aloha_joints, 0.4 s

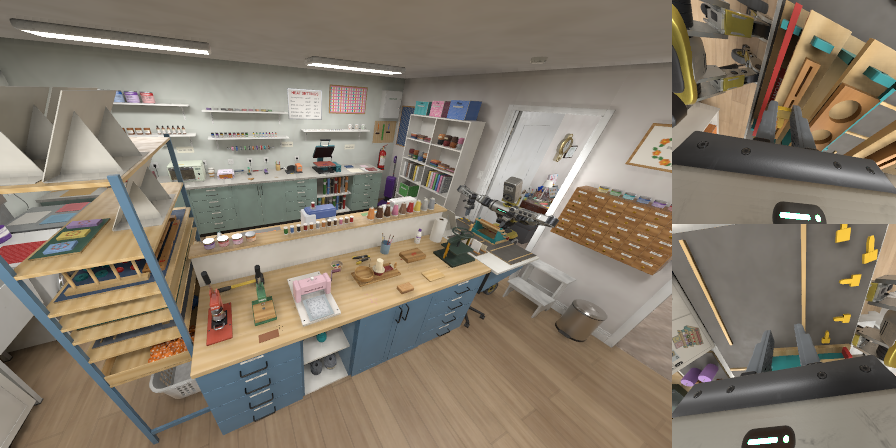R joints 118 53 -100 118 -69 89 -34, 372 -183 137, 3 8 -100, -99 -13 -4, 30. L joints 128 52 -98 141 -59 76 5, 250 121 137, 2 -18 -98, 99 14 0, 19. Torso joints 356. Base. Camera 2633 1242 1199, -37 -79 -49, -92 40 5
[2.232, 0.910, -1.716, 2.461, -1.033, 1.322, 0.079, 0.17, 2.067, 0.928, -1.744, 2.057, -1.198, 1.551, -0.585, 0.27, 0.356, 0.000, 0.000, 0.000]

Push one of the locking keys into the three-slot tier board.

[2.166, 1.323, -1.770, 2.447, -1.108, 1.544, -0.425, 0.00, 2.068, 0.927, -1.743, 2.056, -1.197, 1.553, -0.585, 0.27, 0.356, 0.000, 0.000, 0.000]
